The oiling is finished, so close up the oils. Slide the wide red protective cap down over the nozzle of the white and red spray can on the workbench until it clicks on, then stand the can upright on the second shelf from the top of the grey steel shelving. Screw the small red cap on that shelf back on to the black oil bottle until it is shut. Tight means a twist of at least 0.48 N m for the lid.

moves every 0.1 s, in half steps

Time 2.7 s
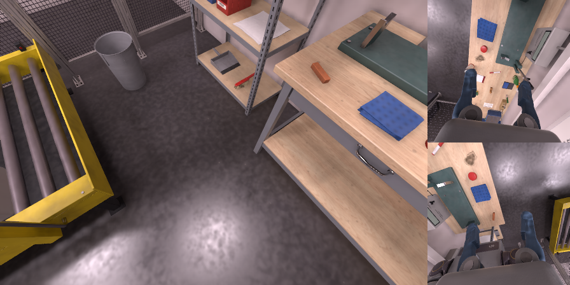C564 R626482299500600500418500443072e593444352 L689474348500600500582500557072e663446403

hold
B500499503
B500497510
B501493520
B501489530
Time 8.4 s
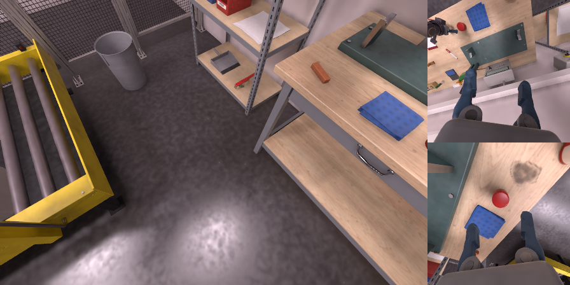C564 R686588307500600500485500401072e664484281 L685474389500600500500500600072e625446399

R497594493500504500500
R497584493
R499566494500502497500
R500548497
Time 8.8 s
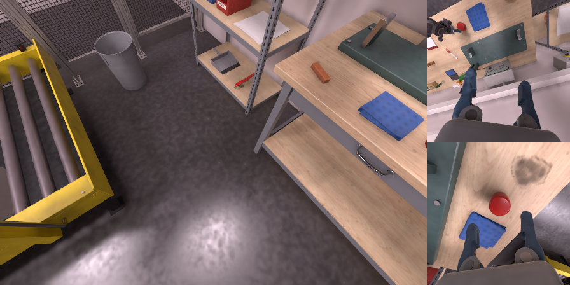C564 R685603306499600500482500402072e668495283 L685474389500600500500500600072e625446399

R500528497
hold
hold
hold
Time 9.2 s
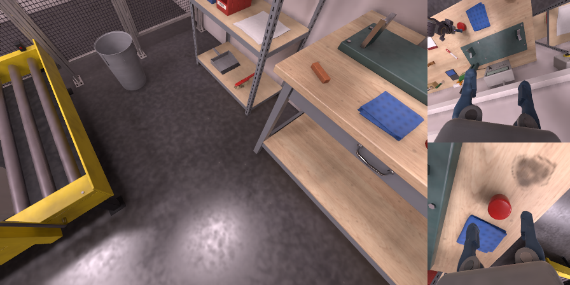C564 R685606306500600500482500402072e668498284 L685474389500600500500500600072e625446399

hold
R499508502
R496518502
R492532504
R490540503e503540502
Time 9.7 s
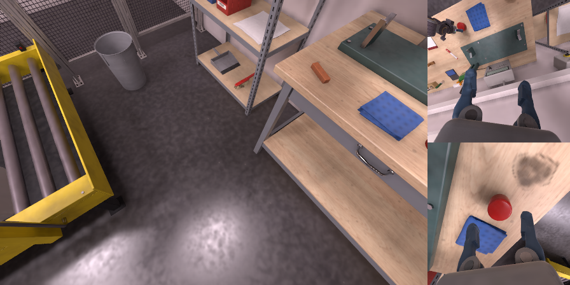C564 R685609306500600500482500402072e669500284 L685474389500600500500500600072e625446399

R490546503
R490548503
R493550503
R493550503
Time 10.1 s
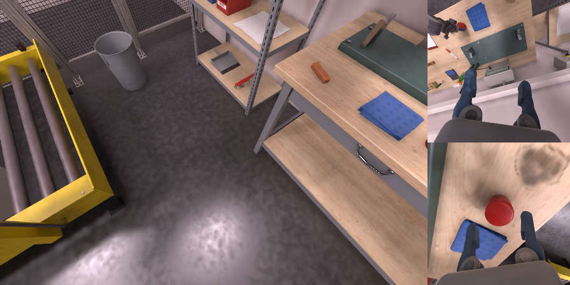C564 R683617307500600500482500402072e669507285 L685474389500600500500500600072e625446399

R496550499
R497548500
R500544500
R500540500
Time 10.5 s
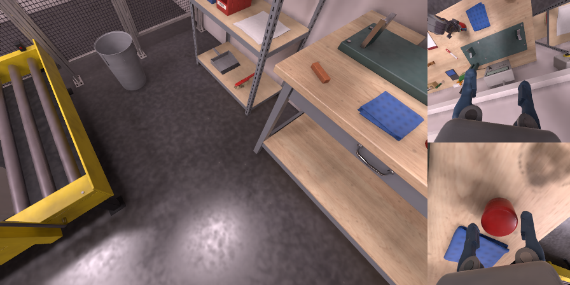C564 R683625307500600500482500402072e670515288 L685474389500600500500500600072e625446399

R500532500
R500524500
R500514500
hold
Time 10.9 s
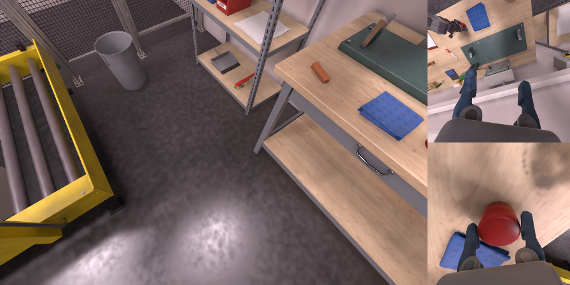C564 R683629307500600500482500402072e669518289 L685474389500600500500500600072e625446399

hold
hold
R498504499500500500490
R498504499500500500490
R498504499500500500490
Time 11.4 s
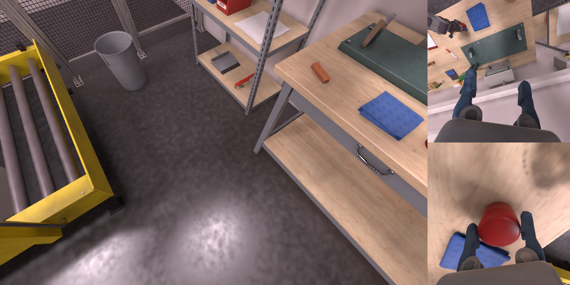C564 R683630307500600500482500402072e669518289 L685474389500600500500500600072e625446399

hold
hold
hold
hold
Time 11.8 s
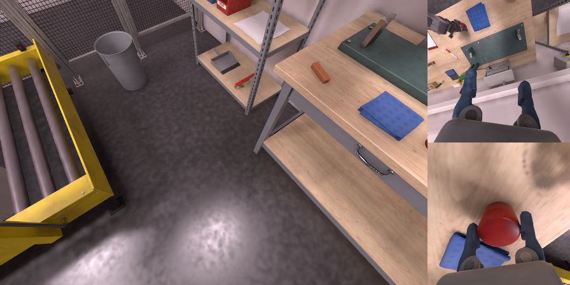C564 R683630307500600500482500402070e669518289 L685474389500600500500500600072e625446399

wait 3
R498490499
R500474497
R502450494
R503434490
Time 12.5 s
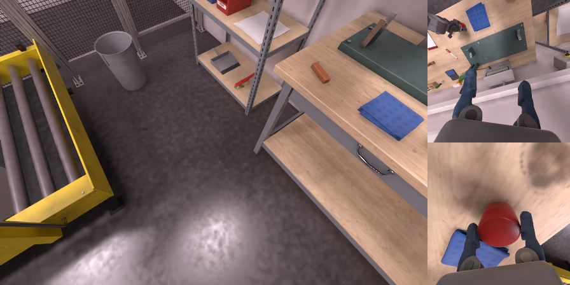C564 R683626306501600500482500402070e669515287 L685474389500600500500500600072e625447399

R503428485
R504426481500502503500
R505426476
R507426470499504502500
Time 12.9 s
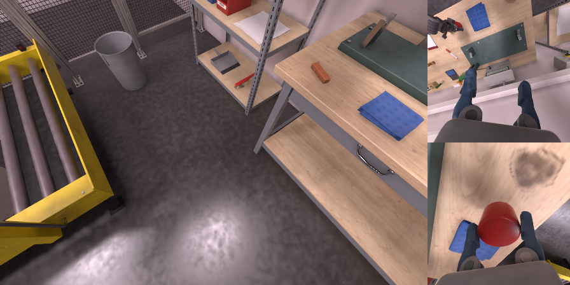C564 R684614303500600500482500402071e668504283 L685474389500600500500500600072e625446399

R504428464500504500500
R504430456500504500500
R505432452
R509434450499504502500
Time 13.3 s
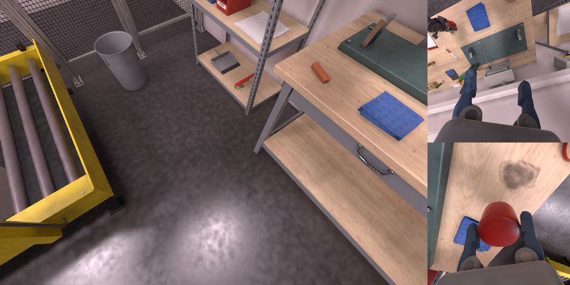C564 R684602297501600500480500402071e664494277 L685474389500600500500500600072e625446399

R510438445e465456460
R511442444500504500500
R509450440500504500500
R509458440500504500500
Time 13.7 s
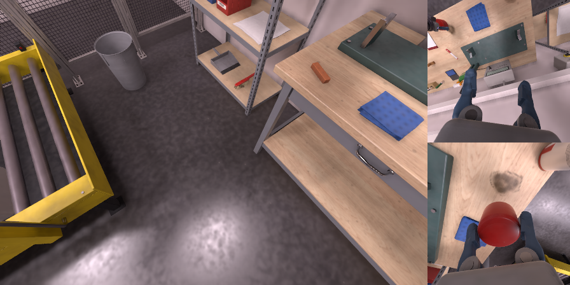C564 R686592287500600500478500403070e658487270 L685474389500600500500500600072e625446399

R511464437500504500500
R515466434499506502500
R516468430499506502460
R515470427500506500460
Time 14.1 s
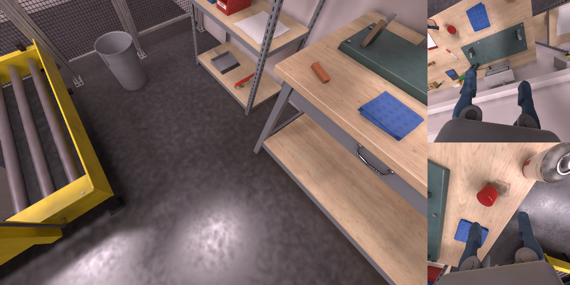C564 R688586277500600500475500403062e653483266 L685474389500600500500500600072e625446399

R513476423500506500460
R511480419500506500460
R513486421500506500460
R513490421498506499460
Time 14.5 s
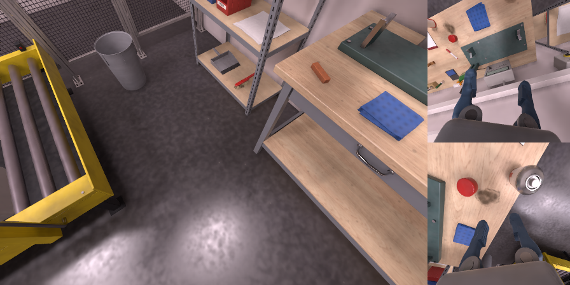C564 R691582264500600501472501404033e650483263 L685474389500600500500500600072e625446399

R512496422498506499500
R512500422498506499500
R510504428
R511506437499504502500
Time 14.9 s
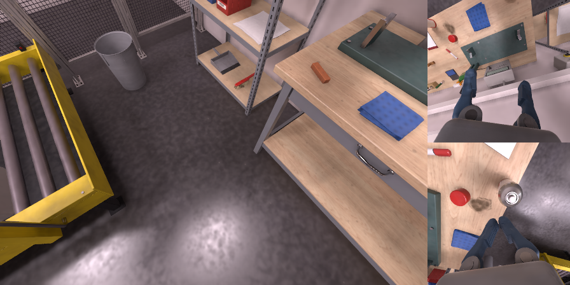C564 R693582251500600500468500405000e649485261 L685474389500600500500500600072e625446399

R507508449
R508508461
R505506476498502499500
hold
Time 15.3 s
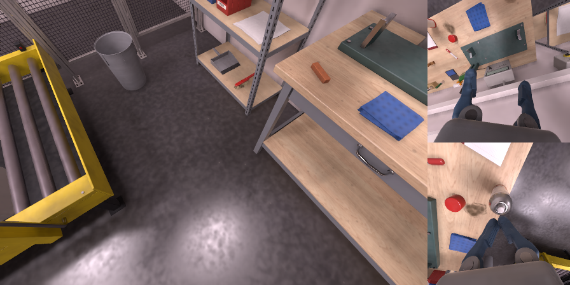C564 R694583244499600500467500406000e651488261 L685474389500600500500500600072e625446399

hold
hold
hold
R507500515500498500540
R514502532500498500540
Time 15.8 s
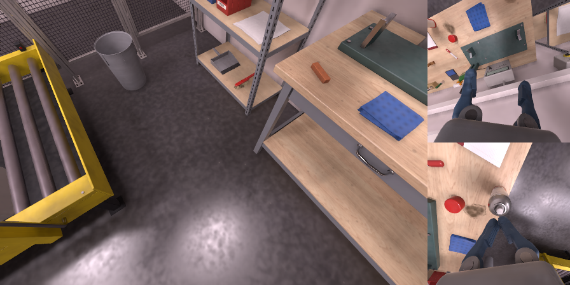C564 R694583243500600500467500406000e651488261 L685474389500600500500500600072e625446399

R522508552500498500540
R529512565500498500540
R532516572500496500540
R534520576500496500540
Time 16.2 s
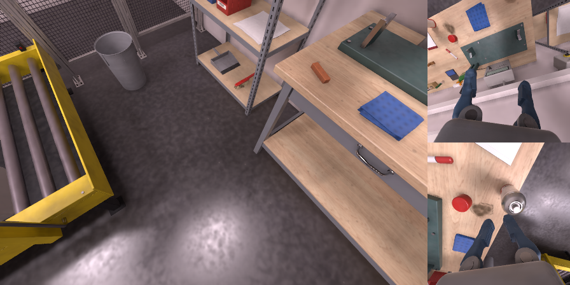C564 R699585253500600499468499405021e655489265 L685474389500600500500500600072e625446399

R532524575501496498540
R530526571503498500540
R529530565500498500533
R527534561500498500500
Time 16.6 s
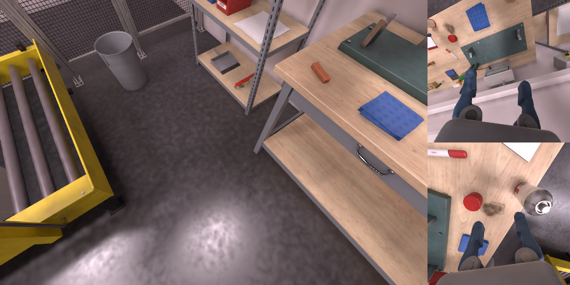C564 R704589265500600500470500405057e660491271 L685474389500600500500500600072e625446399

R526542560500496500500
R525550557
R522558555
R522566552501498498500
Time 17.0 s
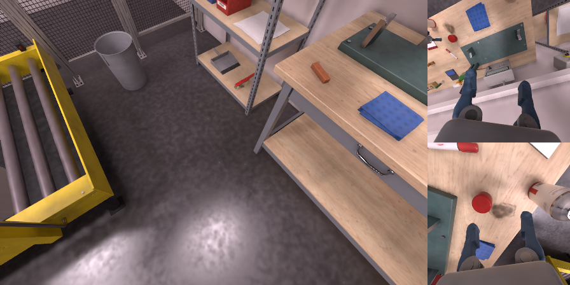C564 R708597275499600500471499404072e665498277 L685474389500600500500500600072e625446399

R517572549501498498500
R516574546
R512574541500498500500
R513568534
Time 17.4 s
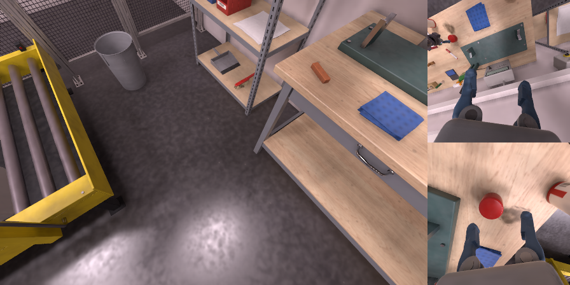C564 R711609283499600500472500404072e669509284 L685474389500600500500500600072e625446399

R510556527
R509542519500498497500
R506526509
hold
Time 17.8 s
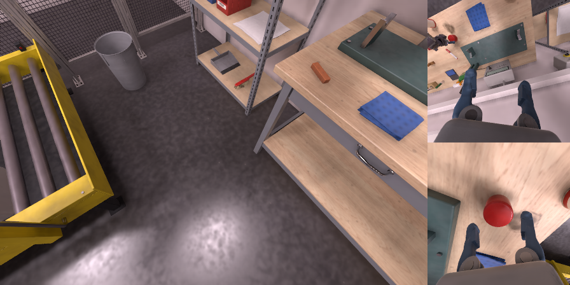C564 R712617286499600500473500404072e669518289 L685474389500600500500500600072e625446399

hold
hold
hold
R499506502
R500514503
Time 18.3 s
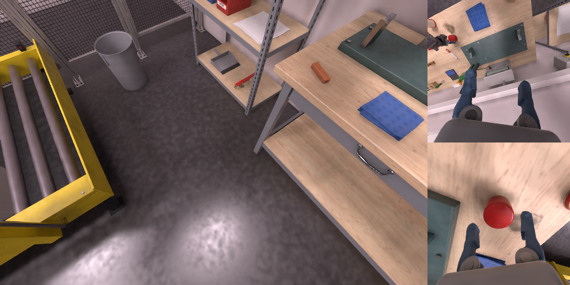C564 R712618287500600500473500404072e669518289 L685474389500600500500500600072e625446399

R500524503
R503530502
R502536501
R500538500
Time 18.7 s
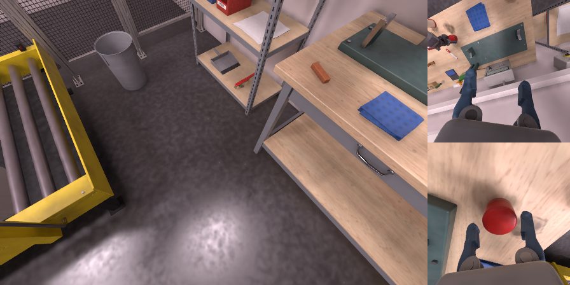C564 R713623287500600500473500404072e669524291 L685474389500600500500500600072e625446399

R500536500
R500532500
R500526500
R500520500
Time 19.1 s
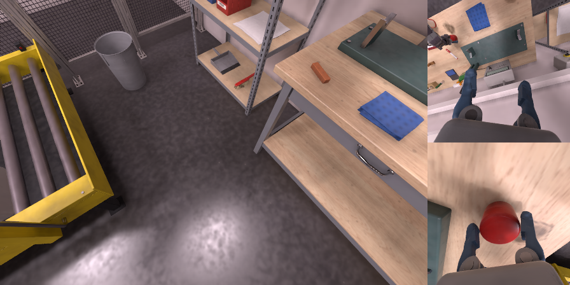C564 R712629287500600500473500404072e667531294 L685474389500600500500500600072e625446399

hold
hold
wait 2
R499498502
R496496502500500500497
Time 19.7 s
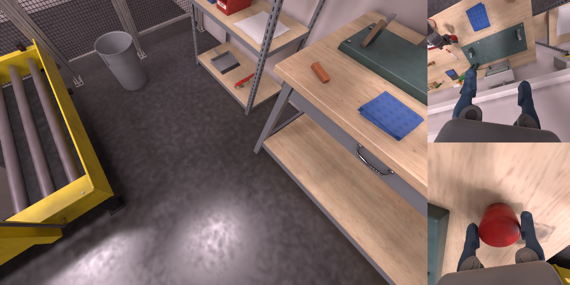C564 R712629287500600500473500404072e666533295 L685474389500600500500500600072e625446399

R498496503
hold
R499498502
R499500502500500500497
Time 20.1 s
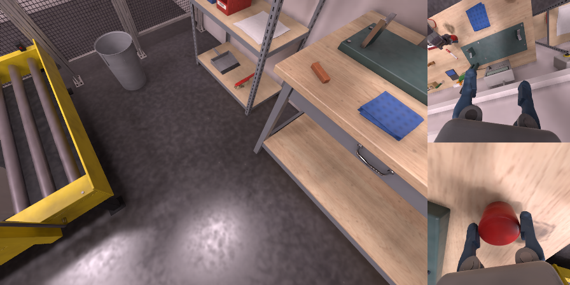C564 R712629287500600500473500404070e666532294 L685474389500600500500500600072e625446399

hold
R500500500
R500500500500500500496
R500500500500500500509
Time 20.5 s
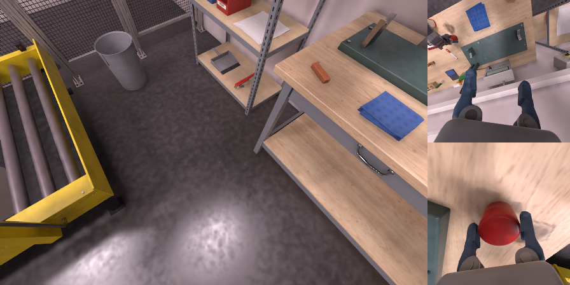C564 R712629287500600500473500404069e666531294 L685474389500600500500500600072e625446399

R500500500500500500490
R500500500500500500509
hold
hold
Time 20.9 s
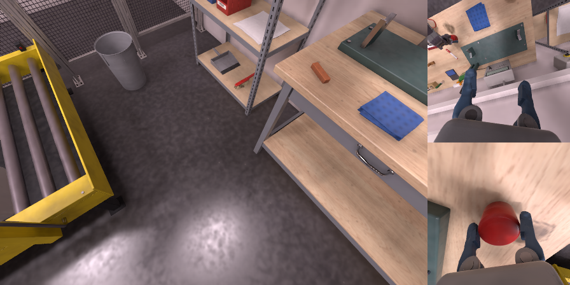C564 R712629287500600500473500404069e666531294 L685474389500600500500500600072e625446399

R500492500
R500486500
R500486500
hold
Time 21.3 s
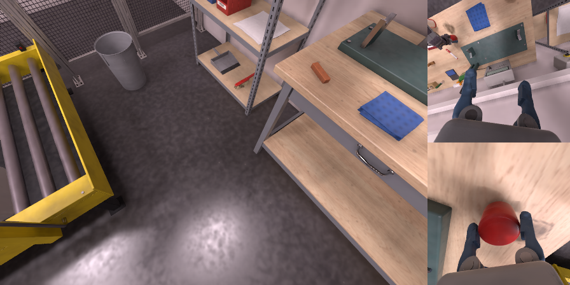C564 R712627287500600500473500404069e667529293 L685474389500600500500500600072e625446399

hold
hold
hold
R500490500
R501478498
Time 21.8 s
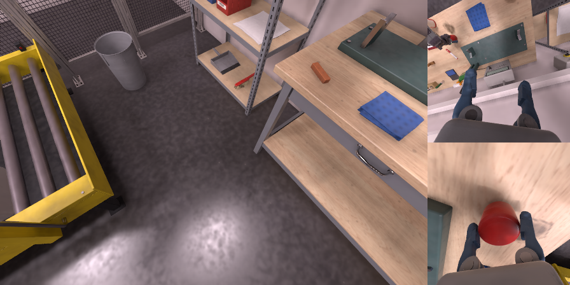C564 R712627287500600500473500404069e668528293 L685474389500600500500500600072e625446399

R501462496
R497450493
R495442494
R493440493
